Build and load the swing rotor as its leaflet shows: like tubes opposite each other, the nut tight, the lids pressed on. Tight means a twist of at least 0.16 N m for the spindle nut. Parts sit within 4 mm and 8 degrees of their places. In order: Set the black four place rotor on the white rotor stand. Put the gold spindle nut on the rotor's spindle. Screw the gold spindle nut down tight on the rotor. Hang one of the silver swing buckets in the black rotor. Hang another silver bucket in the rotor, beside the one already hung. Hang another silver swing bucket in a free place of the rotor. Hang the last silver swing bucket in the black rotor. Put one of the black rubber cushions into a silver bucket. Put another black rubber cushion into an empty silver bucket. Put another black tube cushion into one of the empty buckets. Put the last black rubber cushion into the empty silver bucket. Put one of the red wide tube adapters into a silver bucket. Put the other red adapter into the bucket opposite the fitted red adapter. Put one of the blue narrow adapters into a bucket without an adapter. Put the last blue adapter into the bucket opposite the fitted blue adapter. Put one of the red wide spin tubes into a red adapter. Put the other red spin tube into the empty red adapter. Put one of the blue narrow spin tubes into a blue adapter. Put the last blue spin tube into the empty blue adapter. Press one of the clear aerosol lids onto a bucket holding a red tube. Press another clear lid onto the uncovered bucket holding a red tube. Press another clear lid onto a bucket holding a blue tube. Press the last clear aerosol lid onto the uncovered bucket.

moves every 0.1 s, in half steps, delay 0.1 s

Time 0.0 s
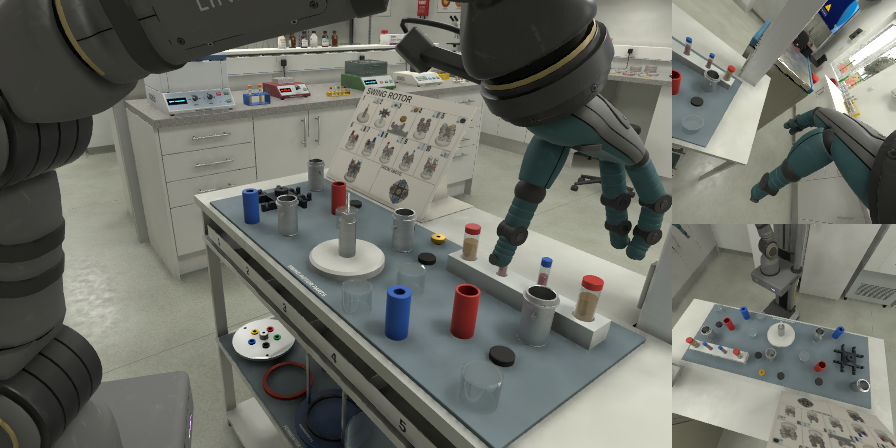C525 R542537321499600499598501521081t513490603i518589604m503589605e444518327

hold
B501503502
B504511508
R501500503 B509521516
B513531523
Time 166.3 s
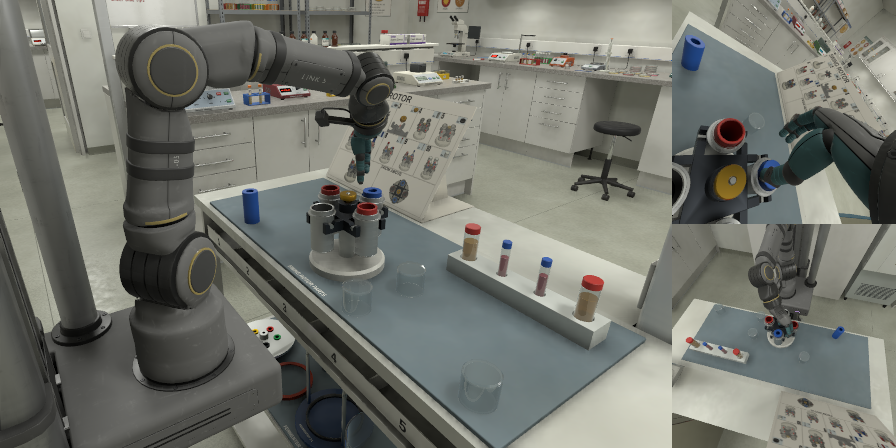C525 R507570466501600500510500600050t512508604i518570606m503571606e448516388

R396504563500496500500
R395510564
R392512564498496501500
R391512565
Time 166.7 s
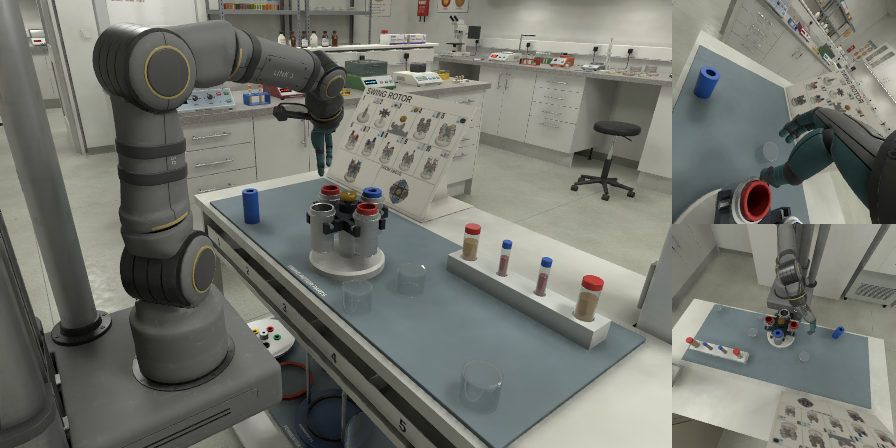C525 R487572478502600499508501600050t512508604i518570606m503571606e445516385

R391510565501496502500
R389512566501496502500
R393516565501496502500
R396520563
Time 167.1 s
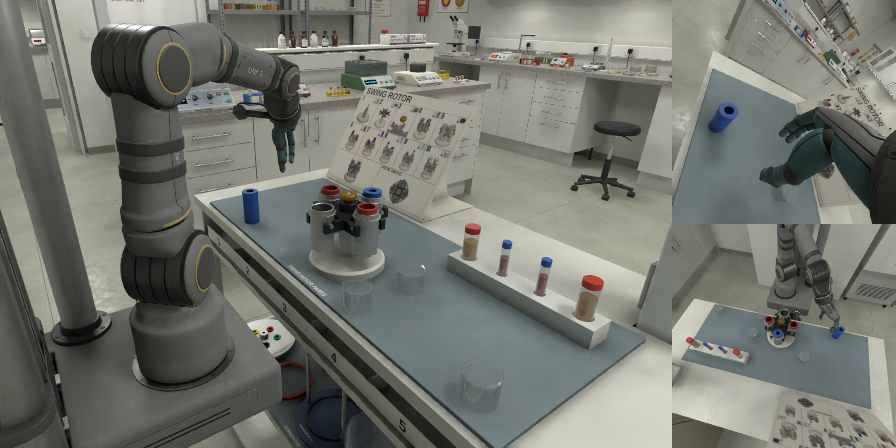C525 R466574490501600499505501600050t512508604i518570606m503571606e444516389

R409528555501496502500
R422536547
R445542534500496500500
R466542522
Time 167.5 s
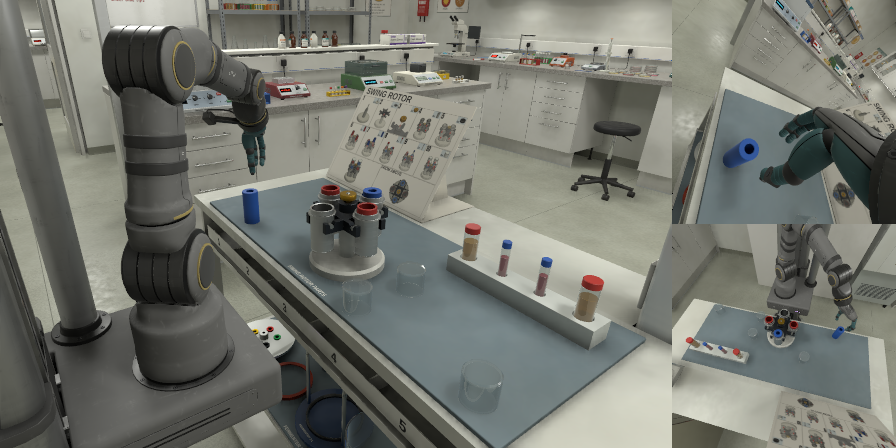C525 R451581500501600499503501600050t512508604i518570606m503571606e444517396

R485532510
hold
R502504499
hold
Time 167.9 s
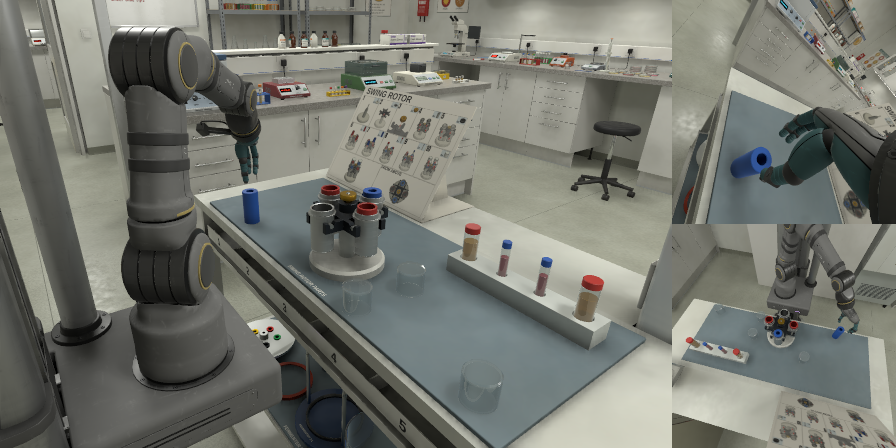C525 R448585501501600499503501600050t512508604i518570606m503571606e444517399

hold
R503516497
R503534497500498503500
R503544497
R503540497
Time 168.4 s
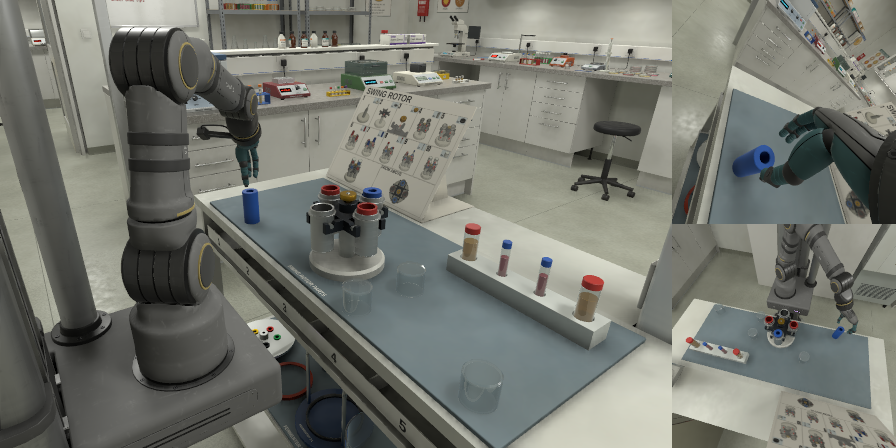C525 R448589501500600499502501600050t512508604i518570606m503571606e444518400

R502530499
R502520499t500504500i500498500m500497500
R502512499t500510500i500492500m500491500
Rt500513500i500489500m500488500
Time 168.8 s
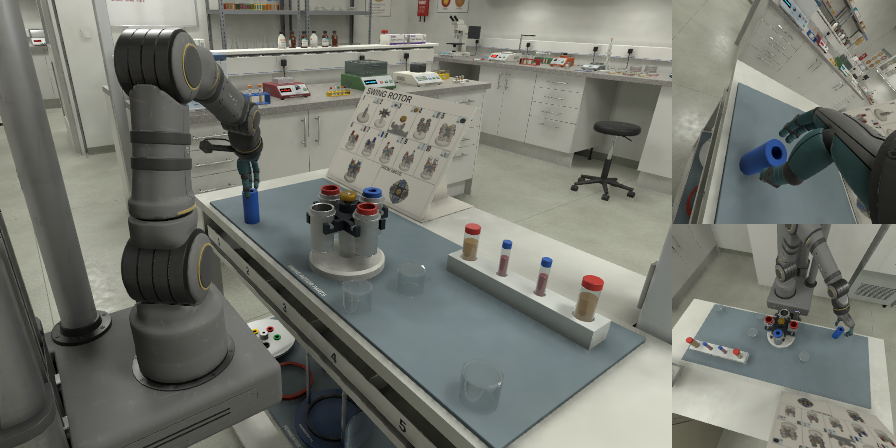C525 R448595501500600499502501600047t512510604i517569606m503569606e444518402

R502502499t500511500i500488500m500488500
Rt500503499i500498499m501498499
Rt501508498i500496499m501499499
Rt502515496i500493498m501498498
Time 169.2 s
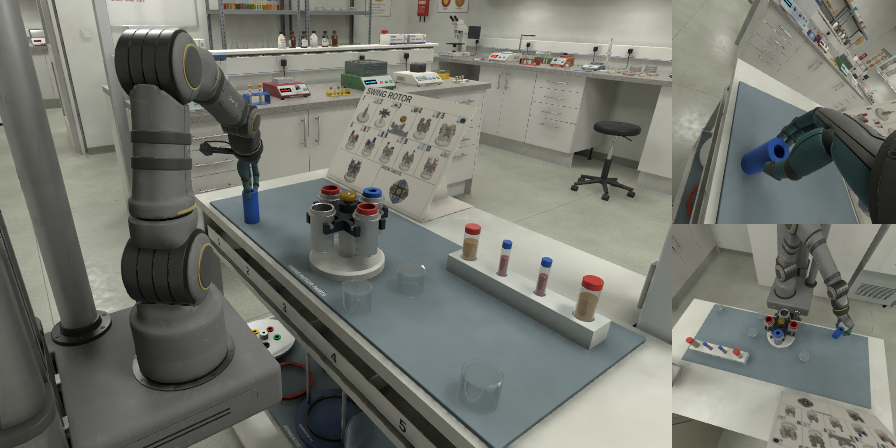C525 R448595501500600499502501600032t512517605i518561605m503560606e444518402

Rt502516497i500491498m500496499
R502494499t501516497i500489498m500494499
R502478499t501515497
R505456496m500494498
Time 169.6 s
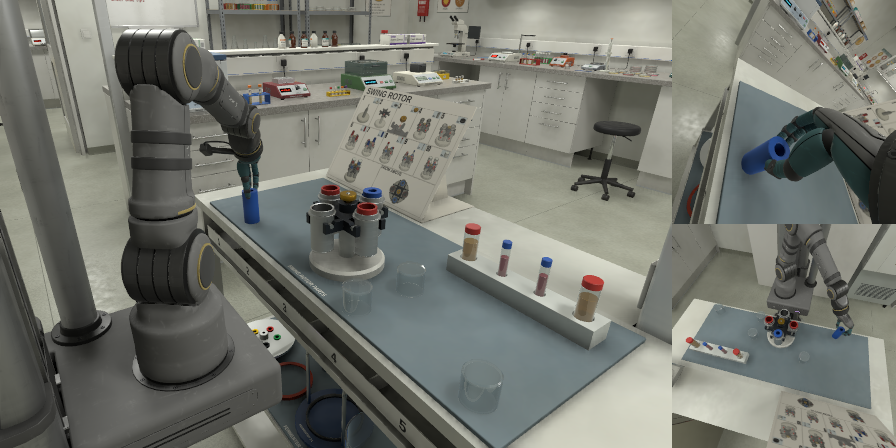C525 R448595501500600499502501600029t513519604i518562605m504561605e444518401

R510434490
R518420478500498500500
R533414461
R545418444500496500500
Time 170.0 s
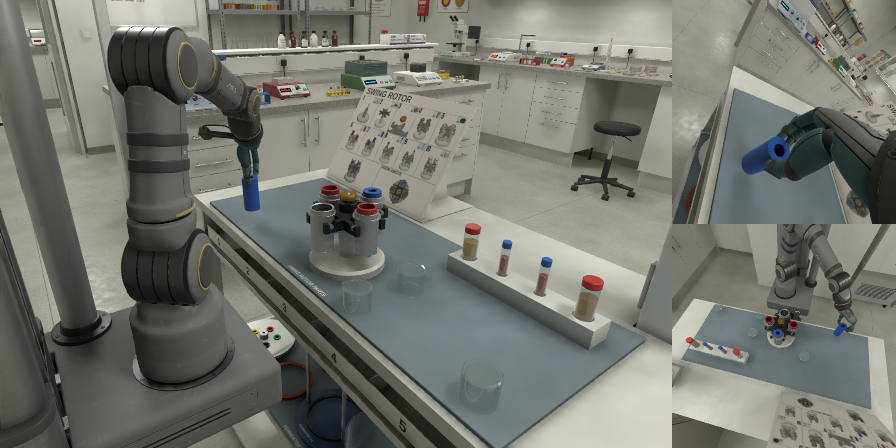C525 R450582498500600499501501600029t513519604i518561605m503560605e444517394

R556430429e506498428
R563442419
R568454412497498500500
R571460410499496498500
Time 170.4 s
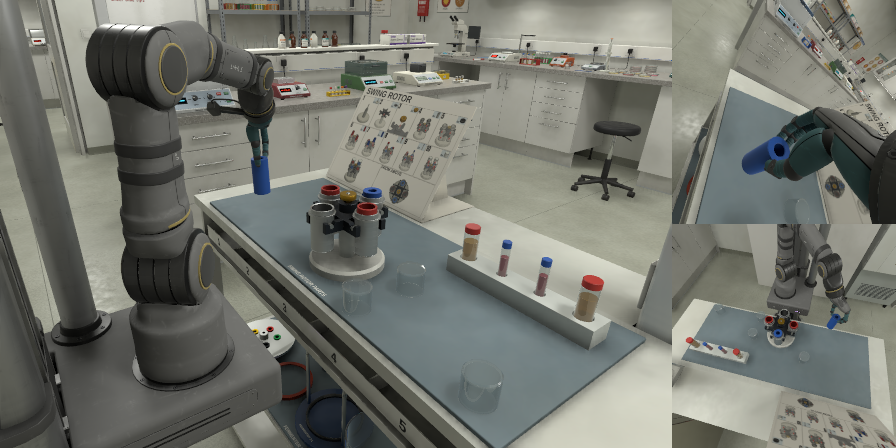C525 R460570485500600499500501600029t513519604i518561605m503560605e444517380

R574464410
R574464410
R571466410497498500500
R569466411497496500500
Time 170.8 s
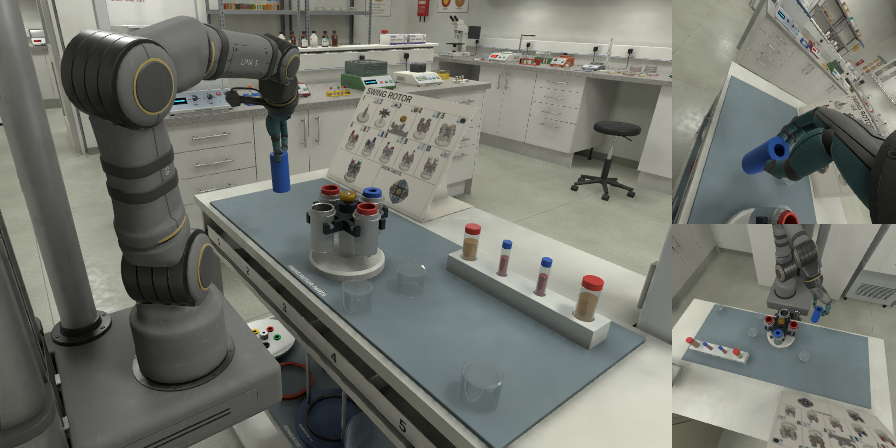C525 R473563468501600500498500600029t513519604i518561605m503560605e444519369

R568468412
R568472415500496500500e504512466
R561480423e505512471
R553490432e505510478
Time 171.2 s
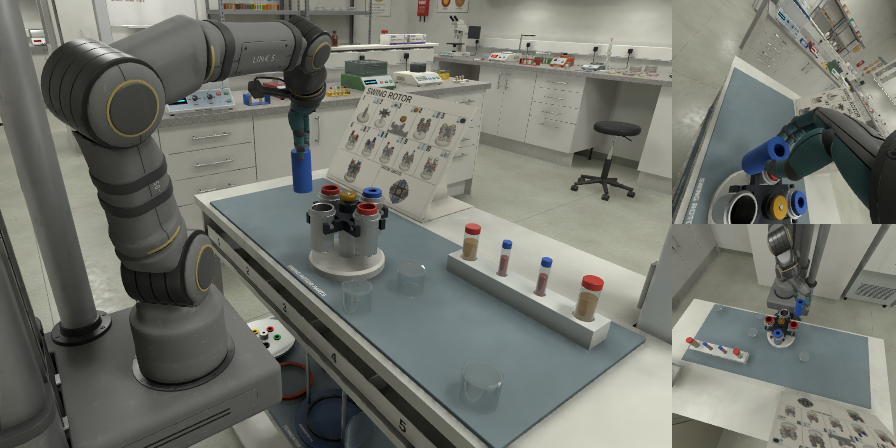C525 R486557452501600500495500600029t513519604i518561605m503560605e444522362

R540506450497498500500
R526518469
R514516486
R506508495
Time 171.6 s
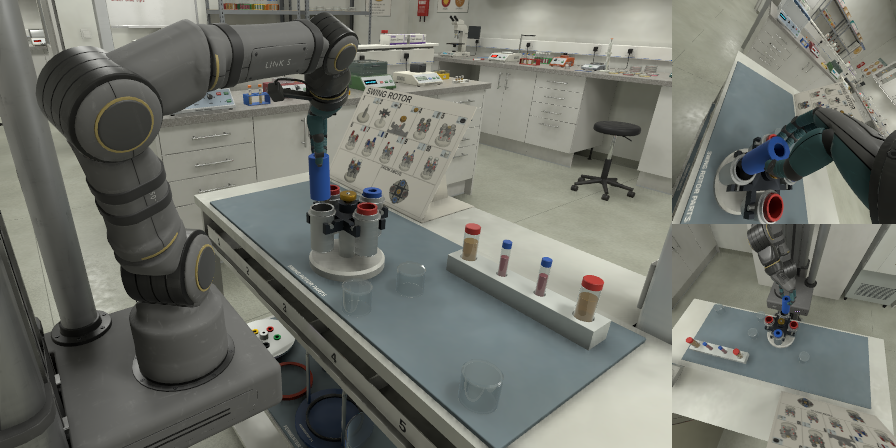C525 R492558443501600499494501600029t513519604i518561605m503560605e444523360

hold
hold
hold
R503506500501500504500t502516496i499489497m500496499
R506514501501500507500
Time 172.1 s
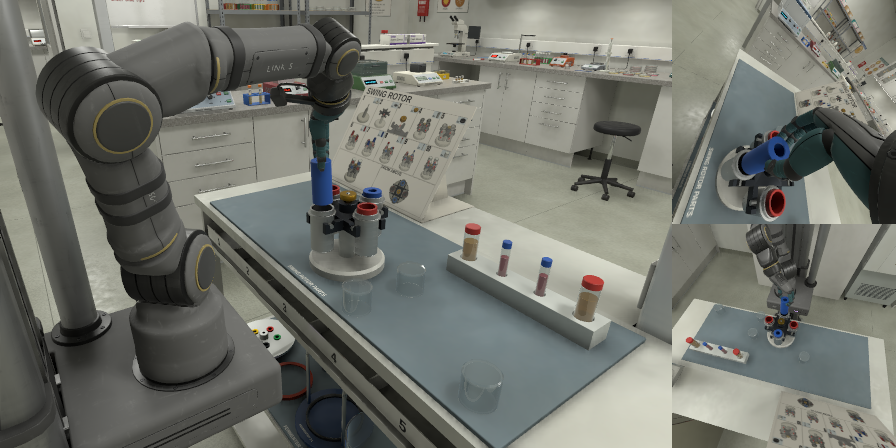C525 R492559443501600499494501600029t513519604i518561605m503560605e444522360

R506522501
R504528502
R501540502
R500552500
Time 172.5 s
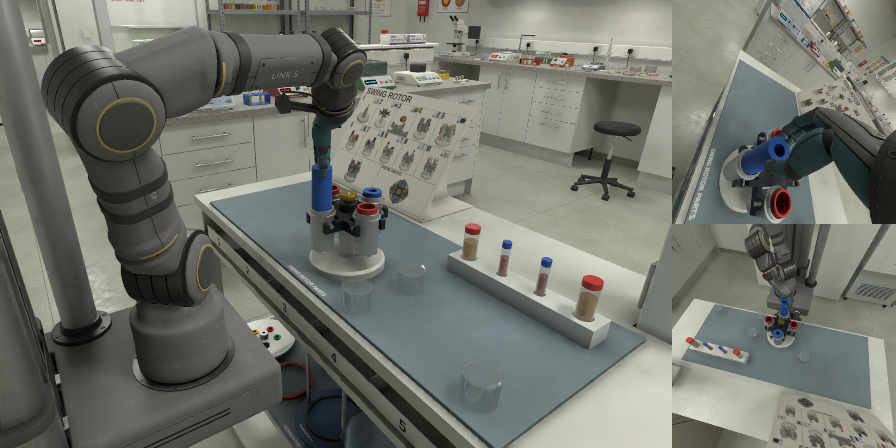C525 R493564443498600499494501600029t513519604i518561605m503560605e445522360

R502556499
R502556499
R500544500
R500530500t501512497i499492498m500497499
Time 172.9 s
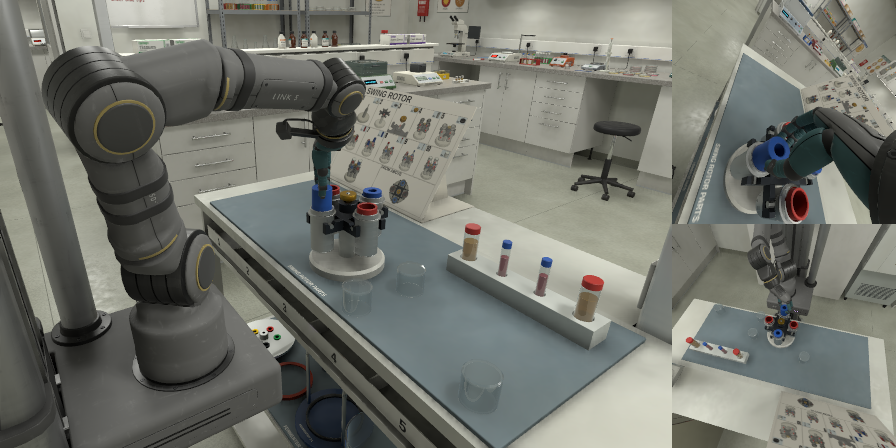C525 R493574443498600499494501600029t513519604i518561605m503560605e445522360

R502518499t500504500i500497500m500499500
R503512500t500499500i500501500m500501500
Rt500499500i500501500m500501500
Rt500499500i500502500m500502500
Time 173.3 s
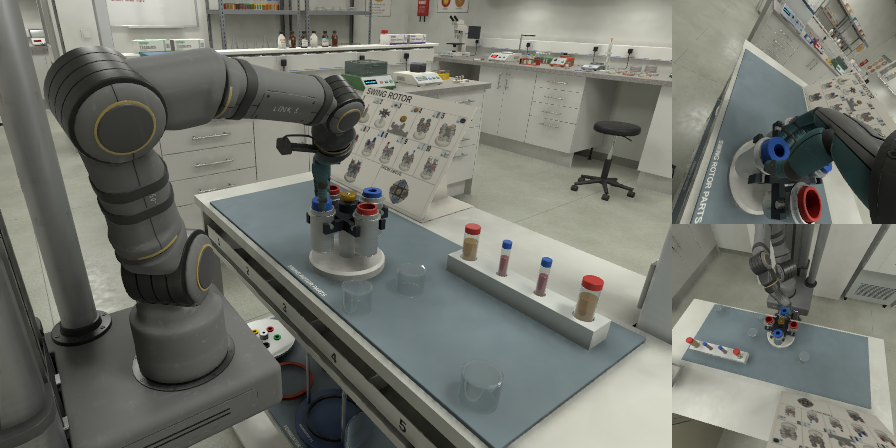C525 R493578443498600499494501600032t513517605i518562605m503561605e446522360

Rt500498500i500502500m500503500
Rt500494500i500505500m500506500
Rt500491500i500508500m500508500
Rt500493500i500506500
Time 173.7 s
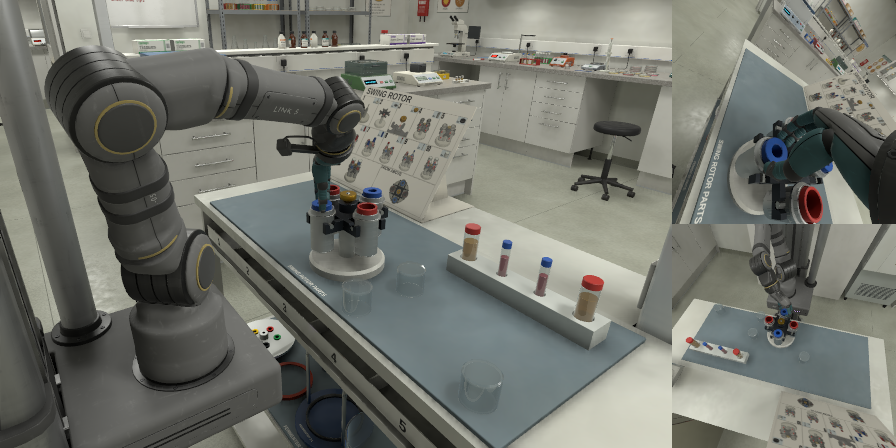C525 R493578443498600499494501600040t513513605i518566605m503566605e446522360

hold
hold
R503482500
R510464500t500504500i500497500m501497500
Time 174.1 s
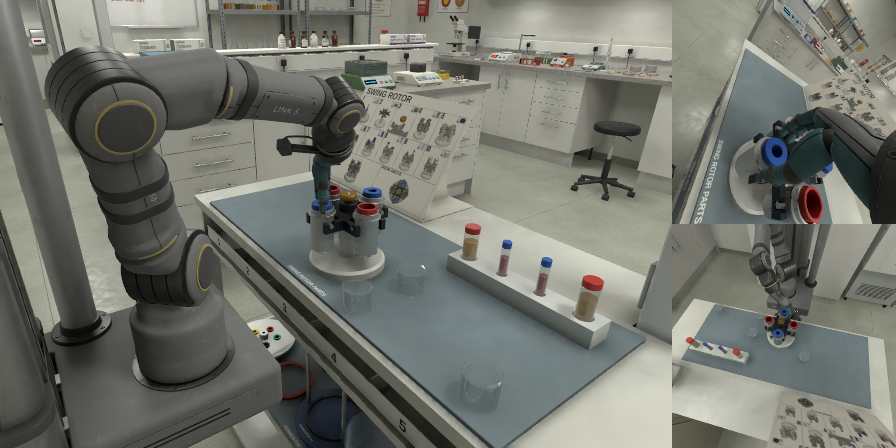C525 R493578443498600499494501600050t512508605i518571605m503570605e446522360

R536456500500506500500i500498500m501499500
R565464501500514500500t501510499i499495500m500497500
R594478502500520500500t500501500i500499500m500499500
R607492502500520500500t500506499i500495499m500497499
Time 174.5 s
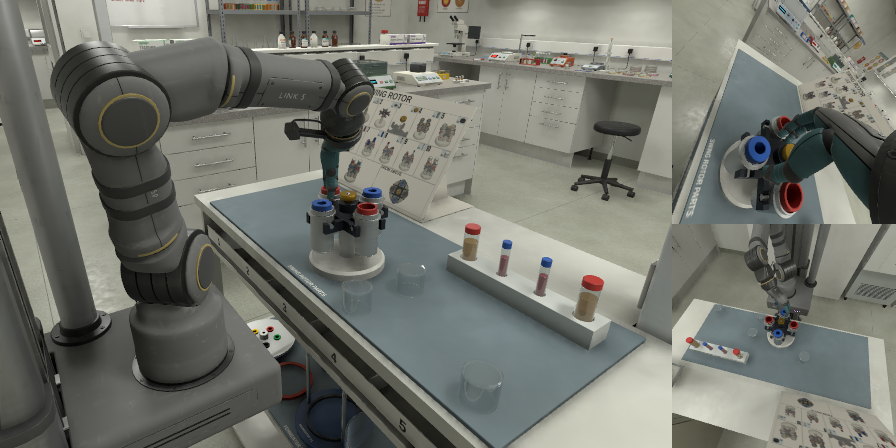C525 R501570443498600499500501600041t513514604i518567605m503568605e448520366

R604500501500520500500t500497500i500499500m500499500
R595504500499518498500m500499500
R587502499500516497500
R582500500499514496500t500498500i500501500e503508670
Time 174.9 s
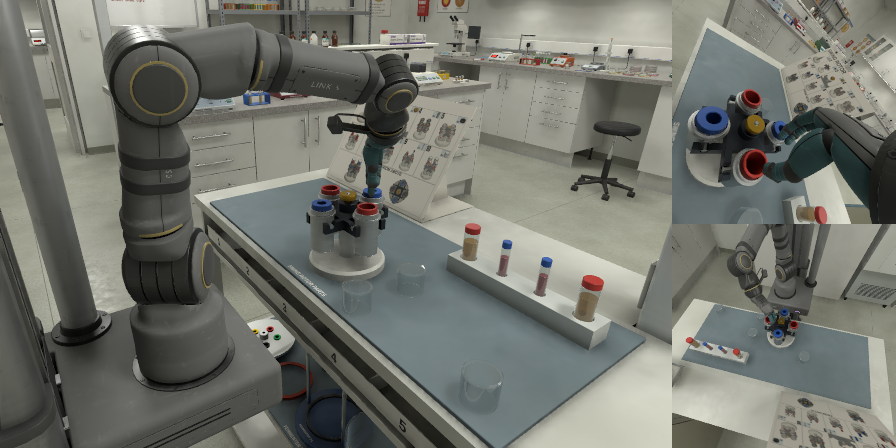C525 R519570443497600499512502599041t513513604i518566605m504567605e451517387

R584498502501514494500e522524655
R590504500500516497500
R600508499502518499500
R607510499500520500500
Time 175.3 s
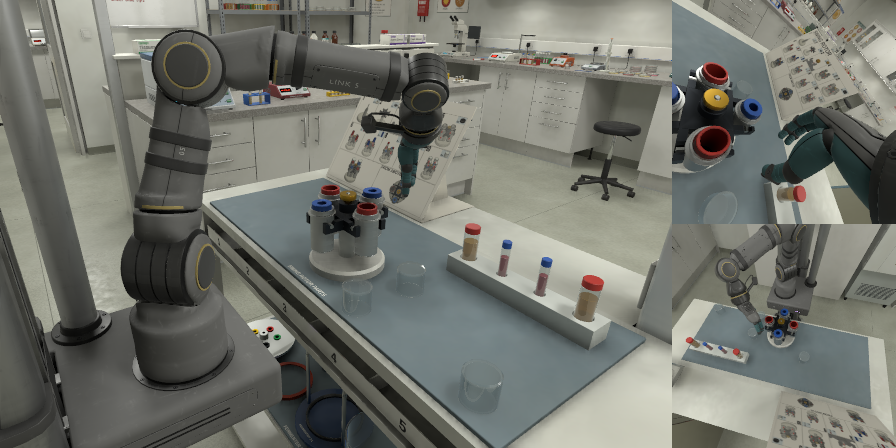C525 R535570443499600499521501598042t513512604i518567605m504567605e458523411

R610514499500522500500
R604522499502522499500
R590530500500522497500
R568536499500520497500
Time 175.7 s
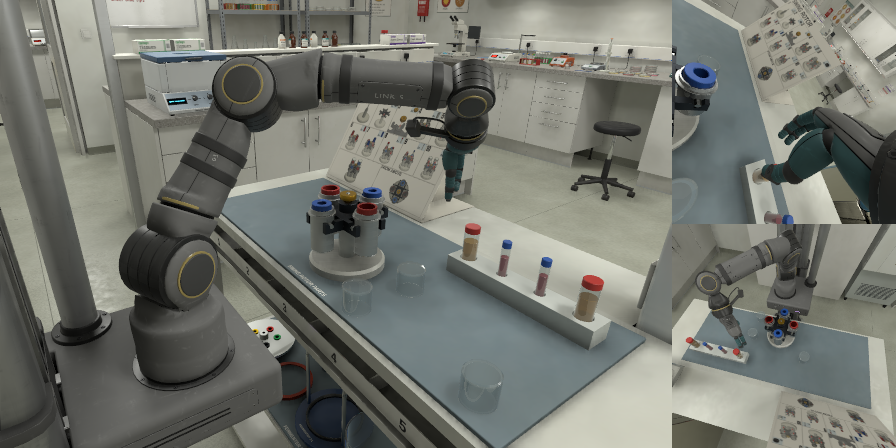C525 R555573443499600499534502594042t513512604i518567605m504567605e473532417

R544538501500518497500e524526514
R524532501500514497500
R510518500
R503506500
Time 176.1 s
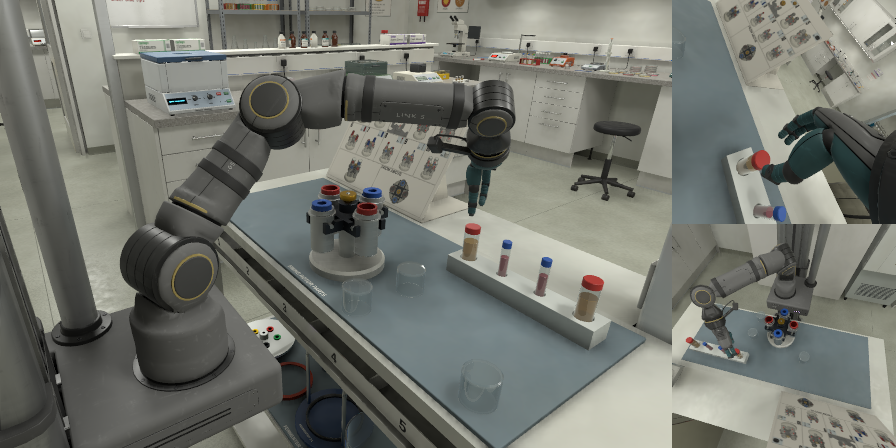C525 R563580443500600498543502590042t513512604i518567605m504567605e477536419

hold
hold
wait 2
R499498498
hold
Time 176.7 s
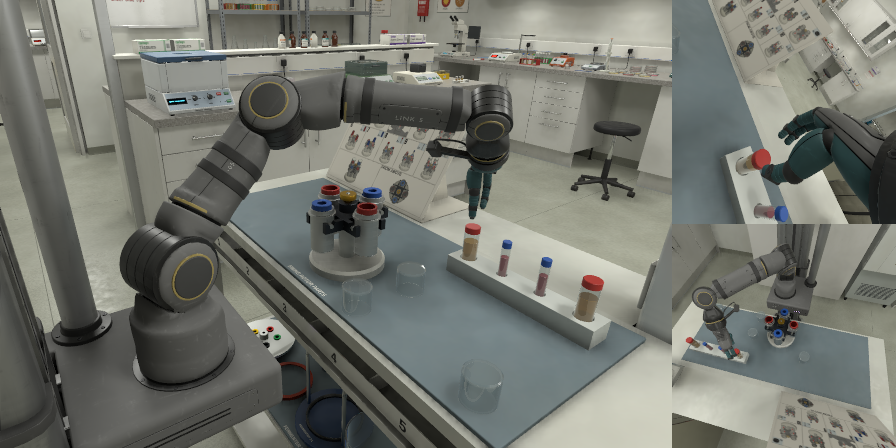C525 R563580443500600499544501590042t513512604i518567605m504567605e476536419

hold
hold
R502516499
R502534499501502502500
R502544499
